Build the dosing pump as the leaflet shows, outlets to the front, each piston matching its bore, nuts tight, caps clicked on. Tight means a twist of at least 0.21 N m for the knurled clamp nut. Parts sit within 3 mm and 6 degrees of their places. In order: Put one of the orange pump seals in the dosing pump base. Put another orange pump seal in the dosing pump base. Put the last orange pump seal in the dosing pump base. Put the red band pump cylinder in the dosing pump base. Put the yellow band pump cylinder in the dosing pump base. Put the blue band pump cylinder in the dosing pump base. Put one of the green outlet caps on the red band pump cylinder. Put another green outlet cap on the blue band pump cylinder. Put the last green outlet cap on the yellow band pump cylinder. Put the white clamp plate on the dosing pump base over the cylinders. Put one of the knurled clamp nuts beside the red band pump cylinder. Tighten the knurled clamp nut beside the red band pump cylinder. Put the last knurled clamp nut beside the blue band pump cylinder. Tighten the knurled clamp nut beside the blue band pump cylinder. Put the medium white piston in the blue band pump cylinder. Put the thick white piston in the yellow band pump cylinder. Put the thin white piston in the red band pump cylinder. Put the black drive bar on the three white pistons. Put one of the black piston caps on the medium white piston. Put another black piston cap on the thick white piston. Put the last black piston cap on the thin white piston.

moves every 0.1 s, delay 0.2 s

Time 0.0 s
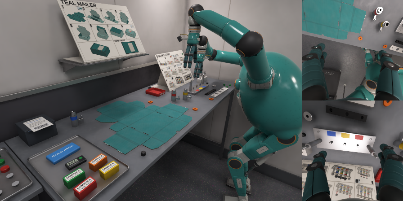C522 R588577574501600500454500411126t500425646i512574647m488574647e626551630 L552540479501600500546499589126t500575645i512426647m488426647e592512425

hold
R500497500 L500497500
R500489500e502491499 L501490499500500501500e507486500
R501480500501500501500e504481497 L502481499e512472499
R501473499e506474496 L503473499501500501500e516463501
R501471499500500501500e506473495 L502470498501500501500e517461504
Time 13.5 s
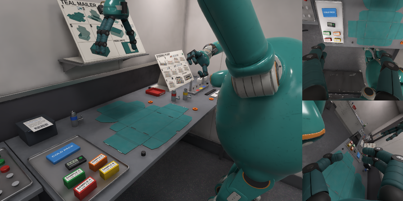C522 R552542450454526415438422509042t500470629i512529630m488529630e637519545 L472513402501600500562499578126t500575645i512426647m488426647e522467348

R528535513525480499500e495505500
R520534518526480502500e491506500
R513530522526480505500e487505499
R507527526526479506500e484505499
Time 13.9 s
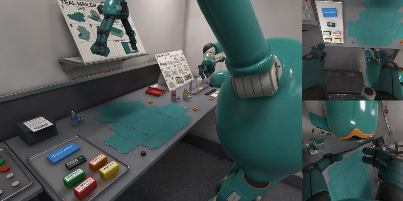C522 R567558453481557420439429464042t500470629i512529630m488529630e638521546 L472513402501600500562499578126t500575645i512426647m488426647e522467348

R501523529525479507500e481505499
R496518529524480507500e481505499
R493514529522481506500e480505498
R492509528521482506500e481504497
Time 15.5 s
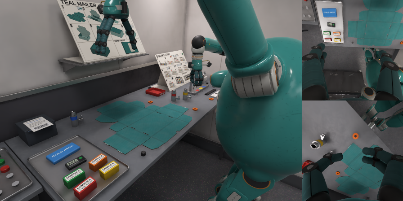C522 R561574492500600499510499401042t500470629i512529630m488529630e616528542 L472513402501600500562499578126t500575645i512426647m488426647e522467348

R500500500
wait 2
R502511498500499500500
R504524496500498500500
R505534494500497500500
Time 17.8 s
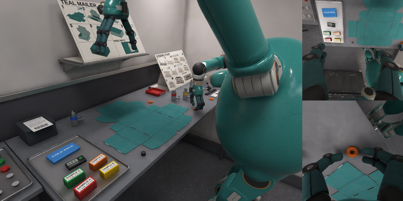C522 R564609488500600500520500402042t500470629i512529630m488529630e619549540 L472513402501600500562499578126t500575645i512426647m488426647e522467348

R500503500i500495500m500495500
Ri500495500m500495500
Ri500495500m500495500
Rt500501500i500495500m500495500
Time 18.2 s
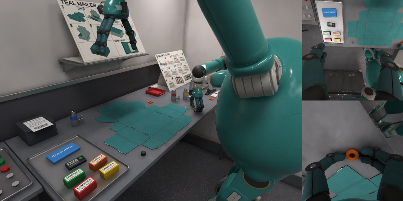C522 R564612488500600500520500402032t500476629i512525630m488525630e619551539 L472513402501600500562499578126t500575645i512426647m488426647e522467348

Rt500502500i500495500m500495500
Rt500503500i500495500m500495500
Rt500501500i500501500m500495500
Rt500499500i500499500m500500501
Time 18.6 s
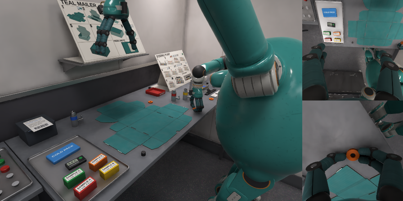C522 R564612488500600500520500402025t500477629i512520630m488519630e619551539 L472513402501600500562499578126t500575645i512426647m488426647e522467348

Rt500502499i500498499m500499499
R500499500t500504498i500496499m500498499
R500490501i500497499
R501480503t500504498i500496499m500497499
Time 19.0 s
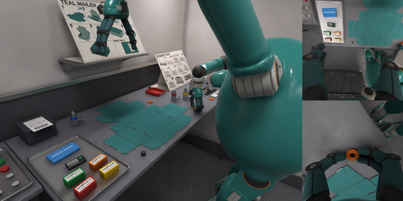C522 R564612488500600500520500402024t500477630i512519631m488518631e619551539 L472513402501600500562499578126t500575645i512426647m488426647e522467348

R506477510m500496499
R511480519t500504499
R517487531
R522494540m500496498
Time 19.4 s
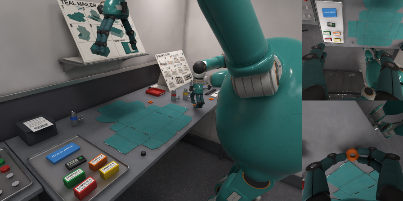C522 R565605490500600500520500402022t500478629i512518631m488517631e621546541 L472513401501600500562499578126t500575645i512426647m488426647e522467348

R525497543e547478508
R526498543
R524497544
R522497545500500499500
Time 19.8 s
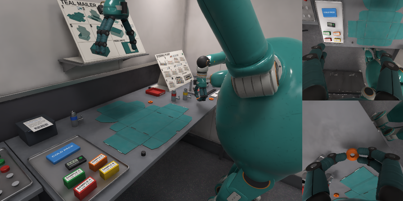C522 R574602506500600500520500402022t500478629i512518631m488517631e638538545 L472513402501600500562499578126t500575645i512426647m488426647e522467348

R519497547
R516497547
R514497548
R511497549
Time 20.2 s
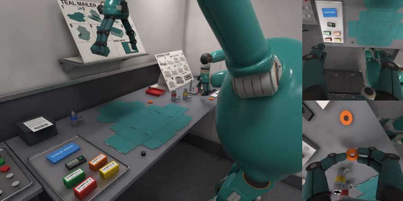C522 R583600526500600500520500402022t500478629i512518631m488517631e655530544 L472513402501600500562499578126t500575645i512426647m488426647e522467348

R507497550
R504497550
R502497550
R501497550
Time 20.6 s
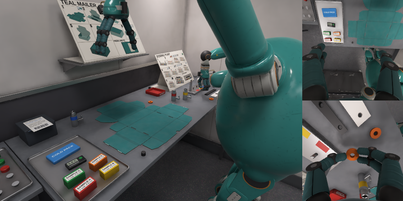C522 R588599547500600500520500402022t500478629i512518631m488517631e662526543 L472513402501600500562499578126t500575645i512426647m488426647e522467348

R500497550
R500497547t500505498i500496498m500495497
R500498540i500495498
R500498530
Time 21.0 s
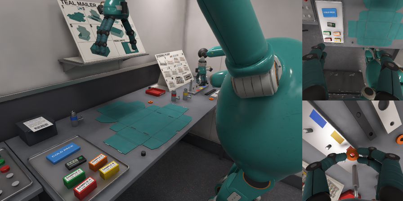C522 R589598569500600500520500402022t500478629i512518631m488517631e659527544 L472513402501600500562499578126t500575645i512426647m488426647e522467348

R500499516
Ri500496498
hold
R500500500500500500500
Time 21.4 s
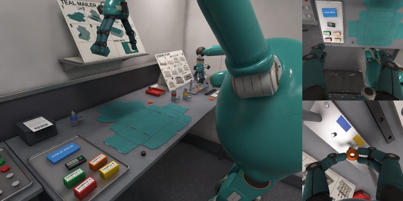C522 R589597582500600500520500402022t500478629i512517631m488517631e653529545 L472513402501600500562499578126t500575645i512426647m488426647e522467348

hold
hold
hold
R497506502501500500500
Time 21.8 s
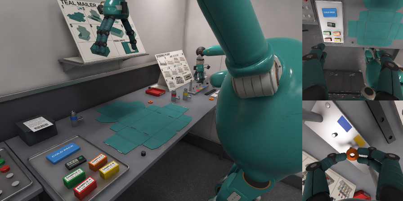C522 R589597582500600500520500402022t500478629i512517631m488517631e653529545 L472513402501600500562499578126t500575645i512426647m488426647e522467348

R495512503502500500500
R497514502
R499511502501500500500
R500510501
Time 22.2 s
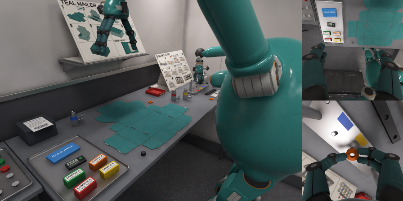C522 R587601583500600502520502402022t500478629i512517631m488517631e652531545 L472513402501600500562499578126t500575645i512426647m488426647e522467348

R500511499
R500513499
R500513500e498502500
R500508500
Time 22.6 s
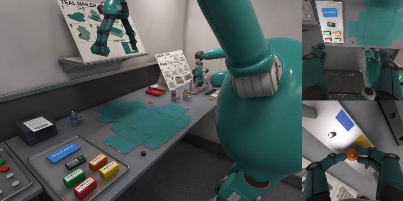C522 R587605583500600502520502402022t500478629i512517631m488517631e651533545 L472513402501600500562499578126t500575645i512426647m488426647e522467348

R500502500
Rt500504499i500497499m500496498
R500501500
hold
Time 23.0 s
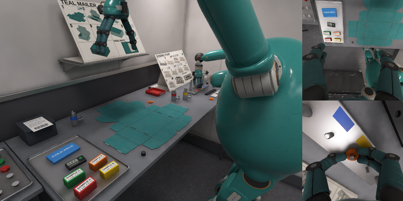C522 R587608583500600502520502402022t500478630i512517631m488517630e651533545 L472513402501600500562499578126t500575645i512426647m488426647e522467348

hold
Rt500502499i500498499m500498499
R500500500t500500499i500499500m500499500
Rt500498500i500502500m500502500
R500498500t500497500i500503500m500503500
R500489500t500496500i500505500m500505500
R500481500t500493501i500509500m500509500
R500485500t500496500
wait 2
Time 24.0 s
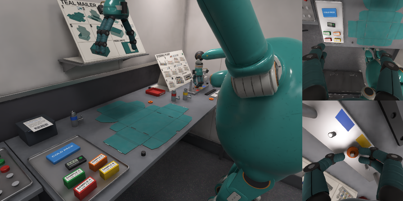C522 R587604583500600502520502402032t500473629i512522631m488522631e652531545 L472513402501600500562499578126t500575645i512426647m488426647e522467348

hold
hold
hold
R500484500
R499467499
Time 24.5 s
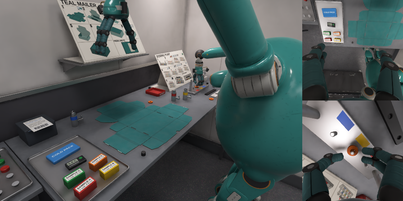C522 R587602583500600502520502402039t500471629i512528631m488527631e652531545 L472513402501600500562499578126t500575645i512426647m488426647e522467348

R496456496
R492456488500501500500t500499500i500501500m500502500
R483465477500506501500
R475479467500511503500
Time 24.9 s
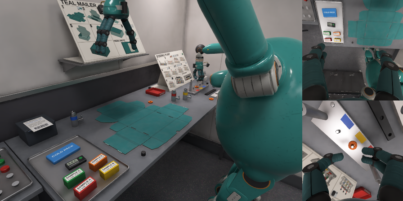C522 R587591583500600503520503402039t500471629i512528631m488527631e652526545 L472513402501600500562499578126t500575645i512426647m488426647e522467348

R470492461500513503500
R469500459500513503500
R469504458500512503500
R468504459501512504500
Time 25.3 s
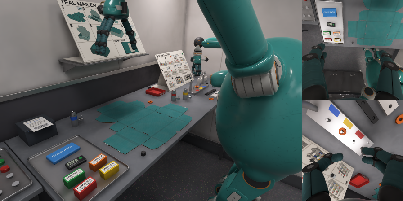C522 R577580570497600503507503400041t500470629i512529631m488529631e651523545 L472513402501600500562499578126t500575645i512426647m488426647e522467348

R468503459501512504500
R468504458500512503500
R469504458500512503500e472505500
R469504458500512504500
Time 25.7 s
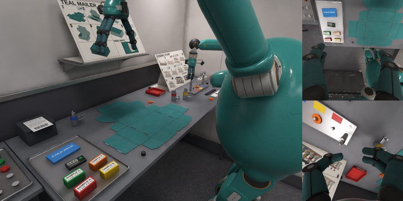C522 R565581554493600505490504401042t500470629i512529631m488529631e643526546 L472513402501600500562499578126t500575645i512426647m488426647e522467348

R468504459500512504500
R468504458500512503500
R468503458501512503500
R469503459501512504500
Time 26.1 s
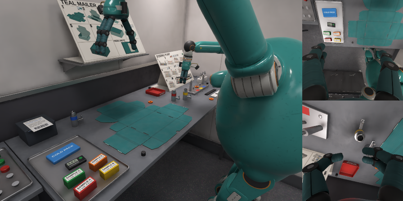C522 R549583533489599507470503405042t500470629i512529631m488529631e629529545 L472513402501600500562499578126t500575645i512426647m488426647e522467348

R469503459500512504500
R469504458500512503500
R468506458501512504500
R470510461501512504500
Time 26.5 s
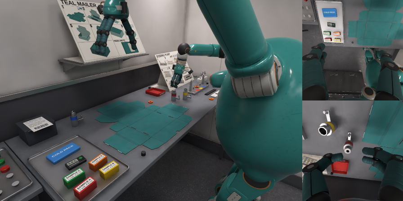C522 R536584515486599510453502412042t500470629i512529631m488529631e612533541 L472513402501600500562499578126t500575645i512426647m488426647e522467348

R477520470500509503500
R485532480500505502500e483516485
R492540490e493519491
R495540499e499520494
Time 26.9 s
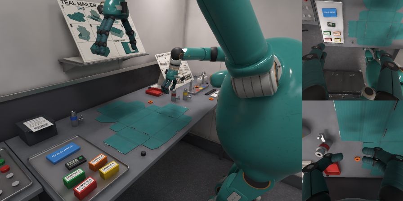C522 R523589499484598513439501420042t500470629i512529631m488529631e596537532 L472513401501600500562499578126t500575645i512426647m488426647e522467348

R488532510e498515494
R476518519
R473508521
R477504518
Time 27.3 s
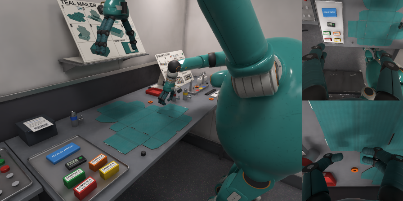C522 R519605498484598513438500422042t500470629i512529631m488529631e593545528 L472513402501600500562499578126t500575645i512426647m488426647e522467348

R487501511
R496500504
hold
hold
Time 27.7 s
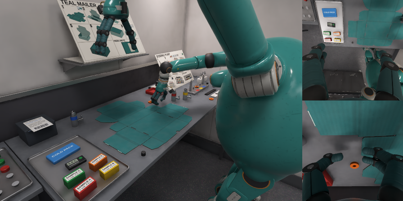C522 R510608505484598513438500422042t500470629i512529631m488529631e589545525 L472513402501600500562499578126t500575645i512426647m488426647e522467348

hold
hold
R491501505
R482502511
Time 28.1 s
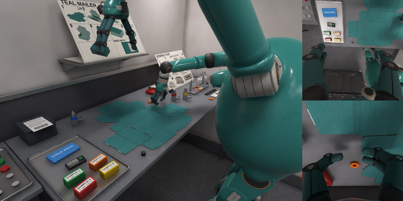C522 R509608505483598513438500421042t500470629i512529631m488529631e589545525 L472513402501600500562499578126t500575645i512426647m488426647e522467348

R479501513
R481501513
R483502513500500500500
R485503511
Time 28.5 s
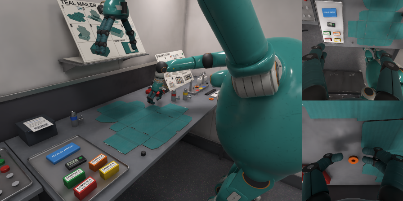C522 R502608510484598513438500421042t500470629i512529631m488529631e585545522 L472513402501600500562499578126t500575645i512426647m488426647e522467348

R489504508500500500500
R494506505t500505500i500495500m500496500
R497506503t500506500m500495500
Ri500495500m500495500
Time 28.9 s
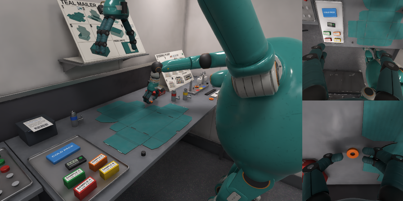C522 R497610514484598513438500422042t500470629i512529631m488529631e581544517 L472513402501600500562499578126t500575645i512426647m488426647e522467348

R500501500i500495500m500495500
Ri500495500m500495500
Rt500501500i500495500m500495500
Rt500502500i500495500m500495500
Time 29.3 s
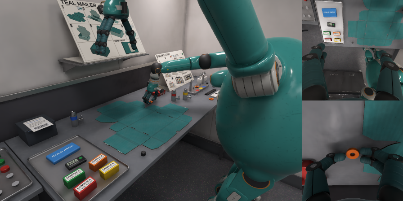C522 R496611514484598513438500422030t500476629i512522631m488523631e580545516 L472513402501600500562499578126t500575645i512426647m488426647e522467348

Rt500503500i500495500m500495500
Rt500504500i500495500m500495500
Rt500499500i500499500m500495500
Rt500500499i500498499m500499500
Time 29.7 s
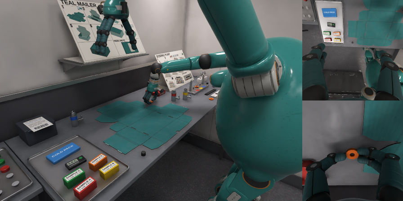C522 R496611514484598513438500422023t500478630i512518631m488517631e580545516 L472513402501600500562499578126t500575645i512426647m488426647e522467348

Rt500503498i500497498m500498498
R502495499t500505498i500496498m500498498
R505490496t500504499i500497499
R513491489
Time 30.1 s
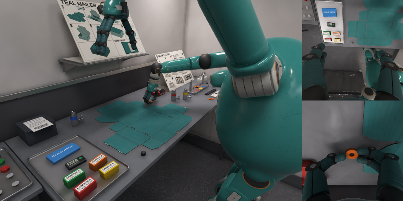C522 R497611514484598513438500422022t500478629i512517631m488516631e580545516 L472513402501600500562499578126t500575645i512426647m488426647e522467348

R523495482i500497498
R531498477t500504498i500496498
R534497473
R535498472t500505498m500497499
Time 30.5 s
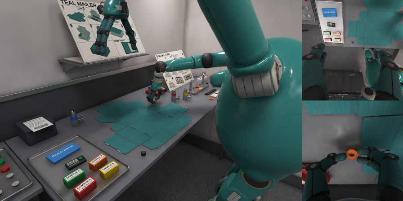C522 R504608509484598513438500422022t500478630i512517631m488517631e584544521 L472513402501600500562499578126t500575645i512426647m488426647e522467348

R534498473m500496498
R529499477t500507497i500494497m500495498
R521499483i500494498
R511499491
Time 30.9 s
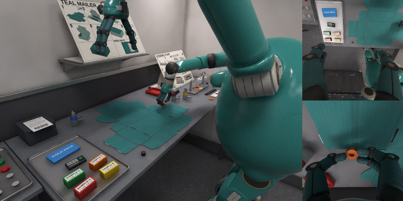C522 R519607497483598513438500421022t500478630i512517631m488517631e592546527 L472513402501600500562499578126t500575645i512426647m488426647e522467348

hold
hold
hold
R501488501
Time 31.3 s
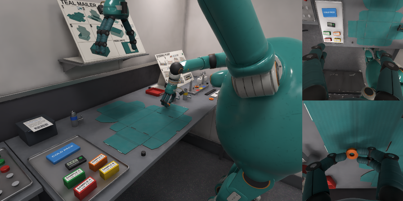C522 R523606494484598513438500422022t500478630i512517631m488517631e594547529 L472513402501600500562499578126t500575645i512426647m488426647e522467348

R503477504
R508475513500496500500
R516480522500491499500
R524484533499487499500e534483523
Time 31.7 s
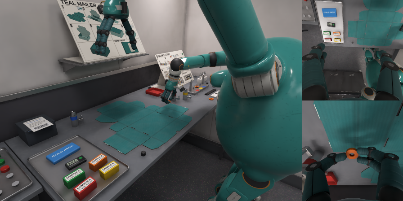C522 R523601494484598513438500422022t500478630i512517632m488517631e595544530 L472513402501600500562499578126t500575645i512426647m488426647e522467348

R528487540499484499500
R530488543500483499500
R530487542500484499500
R531487542499484499500
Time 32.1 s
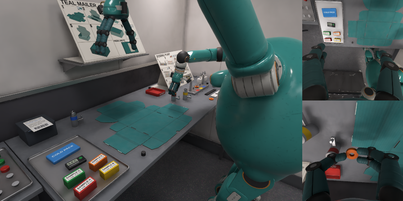C522 R534593510482598509456500410022t500478630i512517632m488517631e609537539 L472513402501600500562499578126t500575645i512426647m488426647e522467348

R530487543499483499500
R530488543500483499500
R530488543500484498500
R530488542500484498500
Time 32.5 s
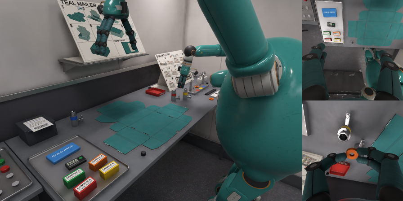C522 R547588528481598504480500402022t500478630i512517632m488517631e629531545 L472513402501600500562499578126t500575645i512426647m488426647e522467348

R530488542500483499500
R530487543500483499500
R530487543500483499500
R530489542500483499500
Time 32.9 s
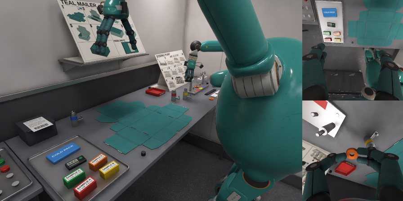C522 R561582547482598500504500400022t500478630i512517632m488517631e645526545 L472513402501600500562499578126t500575645i512426647m488426647e522467348

R529493541500483499500
R525504535500485499500
R520518528500488499500
R512531518500493499500
